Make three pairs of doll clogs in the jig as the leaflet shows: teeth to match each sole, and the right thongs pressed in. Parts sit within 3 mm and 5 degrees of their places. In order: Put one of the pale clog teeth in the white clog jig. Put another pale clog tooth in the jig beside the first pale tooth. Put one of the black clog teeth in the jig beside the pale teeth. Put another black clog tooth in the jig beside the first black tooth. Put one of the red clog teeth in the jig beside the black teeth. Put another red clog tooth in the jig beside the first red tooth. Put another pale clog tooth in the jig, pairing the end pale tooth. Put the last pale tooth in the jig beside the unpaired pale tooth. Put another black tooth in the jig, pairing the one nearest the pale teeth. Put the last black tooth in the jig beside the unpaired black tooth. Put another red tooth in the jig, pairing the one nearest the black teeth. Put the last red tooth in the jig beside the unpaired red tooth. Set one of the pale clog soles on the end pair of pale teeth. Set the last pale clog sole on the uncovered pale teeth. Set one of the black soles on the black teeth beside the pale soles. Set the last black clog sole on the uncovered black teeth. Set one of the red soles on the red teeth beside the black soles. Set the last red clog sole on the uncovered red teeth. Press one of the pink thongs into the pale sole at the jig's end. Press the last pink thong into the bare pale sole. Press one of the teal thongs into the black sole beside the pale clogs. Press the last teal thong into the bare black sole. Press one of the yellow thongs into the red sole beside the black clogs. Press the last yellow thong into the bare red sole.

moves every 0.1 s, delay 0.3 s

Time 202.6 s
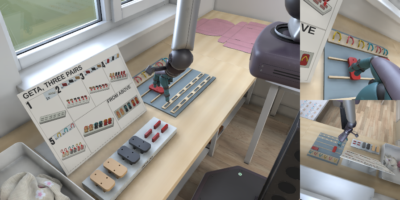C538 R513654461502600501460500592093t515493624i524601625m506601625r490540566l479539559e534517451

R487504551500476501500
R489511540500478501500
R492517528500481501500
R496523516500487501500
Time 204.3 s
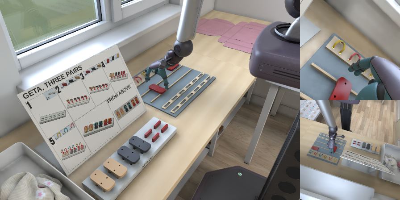C538 R508665489501600501420500560093t515493624i524601625m506601625r490540566l479539559e544527480

R501511500
R501508500
hold
hold
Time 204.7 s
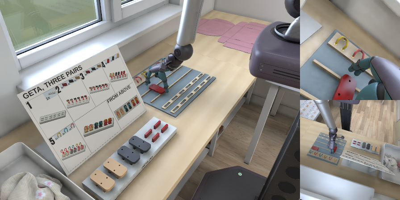C538 R509669489500600499421500561093t515493624i524601625m506601625r490540566l479539559e544531481

Rt500506500i500495500m500495500
hold
Ri500495500m500495500
Rt499505500i500496500m500495500
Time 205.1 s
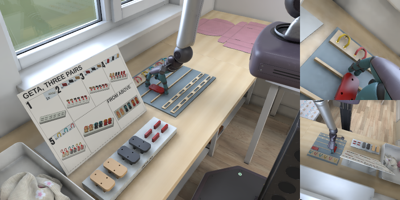C538 R509671489500600499421500561093t515493624i524601625m506601625r490540566l479539559e544533482

Rt499506500i500495500m500495500
Rt500506500m500495500
Rt500501500i499500500m500499500
Rt500506500i500498500m500497500r500500499
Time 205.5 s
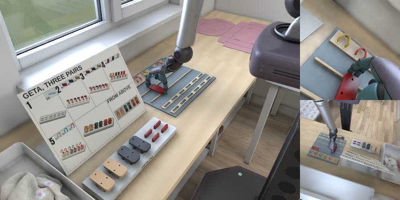C538 R509671489500600499421500561081t515499624i524595625m506595625r490540566l479539559e544533482

Rt500512501i500495501m500495500r500500497l500500498
Rt501515501i500493501m500493500l501500497
Rr500500497
Rt501514500i499492500m500492500r500500497l501501497
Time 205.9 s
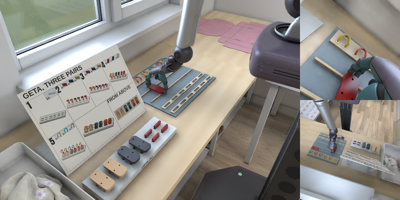C538 R509671489500600499421500561077t515501624i524593625m506593625r490540566l479539559e544533482

Rr500500497
Rr500500497l500500498
Rt500515500r500500497l500500498
hold
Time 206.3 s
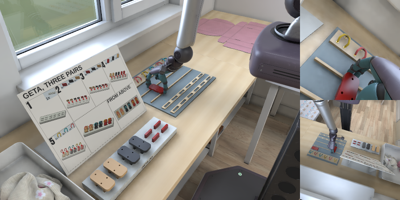C538 R509671489500600499421500561075t515502624i524592625m506593625r490540562l479540556e544533482

Rr500501497l500501498
R501493500
R501482500
R502468496r499501499l500501499
R504455490
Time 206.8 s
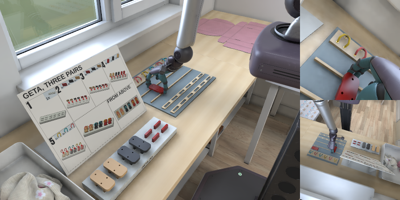C538 R509671489500600499421500561075t515502624i524592625m506592625r491541558l479540553e544533482

R509455476500499500500
R515465460r500502499l500501499e500467477
R518481445e491482474
R516492437501500499500e482495469
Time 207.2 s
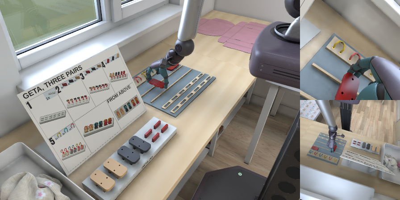C538 R509661488500600499421500561075t515502624i524592625m506592625r490542557l478541552e545525480

R509498434e476502463
R501500433
R495500433
R489500432
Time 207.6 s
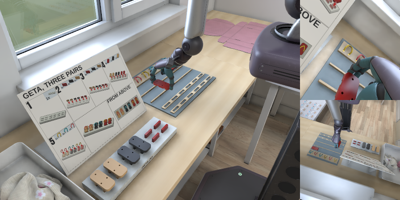C538 R514654470500600500420500560075t515502624i524592625m506592625r490543556l478542551e544516472

R486500433
R483500433500499500500
R483499434e486506453
R482499434e488506454
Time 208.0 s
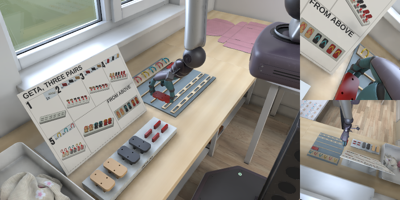C538 R511655446500600500420500561075t515502624i524592625m506592625r490543556l478542551e534518453

R484500438e490508458
R485504445e491511462
R490510457e492516470
R493515470501500500500e492519478
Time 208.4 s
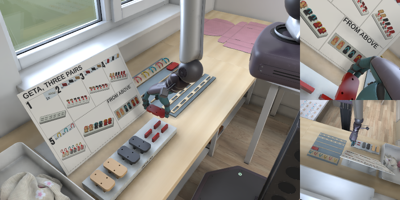C538 R505655424500600501420500560075t515502624i524592625m506592625r490543556l478542551e529520437

R497518483
R499520491
R501517496
R501511499
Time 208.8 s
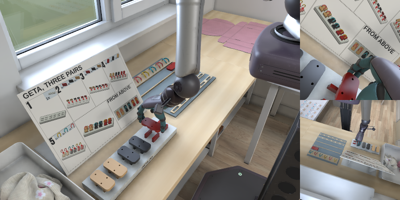C538 R502659412501600502420500560075t515502624i524592625m506592625r490543556l478542551e527525429

R501504500
hold
hold
hold
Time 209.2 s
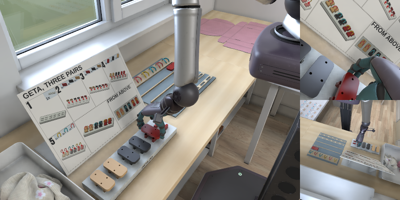C538 R502663411501600502420499560075t515502624i524592625m506592625r490543556l478542551e525530428

R501502501
R501504501499500501500
R502506501
R501505501
R500503502
R498501503
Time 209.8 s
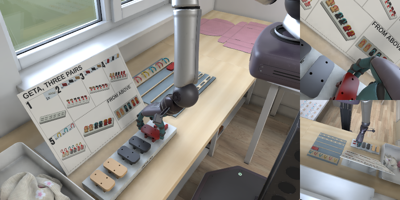C538 R502664411500600501420499560075t515502624i524592625m506592625r490543556l478542551e525531428

R498501504
R497501503
hold
R501500500
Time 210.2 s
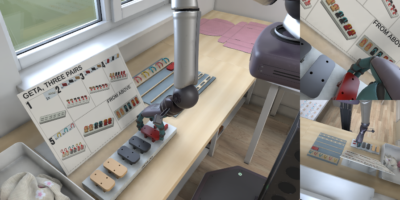C538 R501665411500600501420499560075t515502624i523592625m506592625r490543556l478542551e525532428

R502500499
R503501499
R503501499
hold
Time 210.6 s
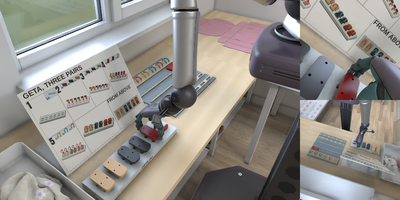C538 R501666412500600501420499560075t515502624i523592625m506592625r490543556l478542551e525532428

hold
R502500500
hold
hold
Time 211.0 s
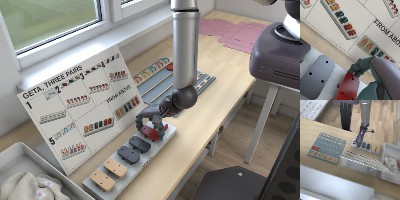C538 R501666412500600501420499560075t515502624i523592625m506592625r490543556l478542551e525532428

hold
Rt501514501i501494501m499494500
Rt500506501i500497501m500497500
R501499500t500499500i500501500m500501500
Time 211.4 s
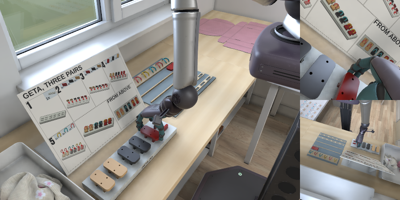C538 R501666412500600501420499560075t515502624i523592625m506592625r490543556l478542551e525532428

R501497500t500498500i499503500m500503500
R502487502500498500500t500496500i500505500m500505500
R503476505500496501500t500497500i500503500m500503500r500499501l500499501
R506467517501491502500t500493500i500506500m500507500r500499502
